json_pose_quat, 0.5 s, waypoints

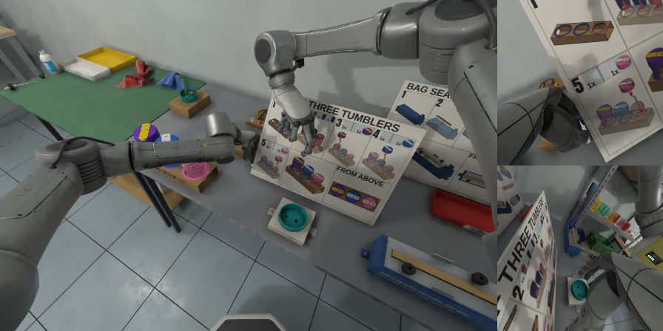R 587 -130 205, -1 0 -100, -86 -50 1, 93, tips 10 -3 134, 26 106 136, 7 106 136, -10 44 71. L 682 -22 23, -11 -18 -98, -86 51 0, 9, tips 17 -40 133, 25 -65 136, 7 -65 135, -11 -43 72. Base. Camera 135 -1 605, 66 0 -75, 0 -100 0
{"right": {"position": [0.587, -0.130, 0.205], "rotation": [0.002, 0.867, -0.499, -0.004], "gripper": 0.093, "thumb": [0.010, -0.003, 0.134], "index": [0.026, 0.106, 0.136], "middle": [0.007, 0.106, 0.136], "ring": [-0.010, 0.044, 0.071]}, "left": {"position": [0.682, -0.022, 0.023], "rotation": [0.091, 0.491, -0.865, 0.053], "gripper": 0.009, "thumb": [0.017, -0.040, 0.133], "index": [0.025, -0.065, 0.136], "middle": [0.007, -0.065, 0.135], "ring": [-0.011, -0.043, 0.072]}, "base": [0.000, 0.000, 0.000]}

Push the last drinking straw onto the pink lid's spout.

{"right": {"thumb": [0.010, -0.004, 0.134], "ring": [-0.010, 0.044, 0.072]}, "left": {"position": [0.651, 0.000, 0.020], "rotation": [0.089, 0.491, -0.865, 0.051], "gripper": 0.014, "thumb": [0.016, -0.034, 0.135], "index": [0.025, -0.064, 0.135]}, "base": [0.000, 0.000, -0.001]}
